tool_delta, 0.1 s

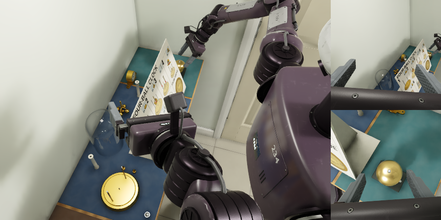R 85 909 931, -54 83 -15, -28 0 96, 75. L -47 425 303, -40 36 84, 91 27 31, 110. Base. Camera 1017, 0 82 57, 100 0 0

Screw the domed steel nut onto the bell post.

R508481468500497502500 L500500500 B500500500
